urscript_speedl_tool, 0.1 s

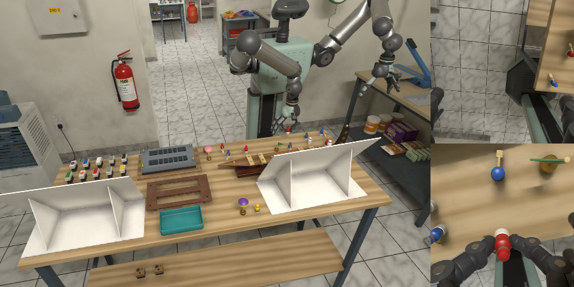R 354 774 1194, 0 100 -1, -100 0 -2, 11, tips 0 -15 145, 23 79 144, 0 14 147, -23 78 145. L 749 584 1201, 0 100 0, -98 0 -20, 126, tips 0 76 145, 23 -102 129, 0 -74 147, -23 -102 129. Base. Camera 850, -2 58 81, 100 3 0

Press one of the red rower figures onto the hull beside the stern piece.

speedl(in_tool([0.037, -0.016, -0.101, 0.00, 0.00, -0.13]), a=5) # right
rq_move(255) # right
set_thumb([0.000, 0.000, 0.000]) # right
set_index([0.000, 0.000, 0.000]) # right
set_middle([0.000, 0.000, 0.000]) # right
set_ring([0.000, 0.000, 0.000]) # right
speedl(in_tool([0.000, 0.000, 0.000, 0.00, 0.00, 0.00]), a=5) # left
rq_move(0) # left
set_thumb([0.000, 0.000, 0.000]) # left
set_index([0.000, 0.000, 0.000]) # left
set_middle([0.000, 0.000, 0.000]) # left
set_ring([0.000, 0.000, 0.000]) # left
set_base([0.000, 0.000, 0.00])
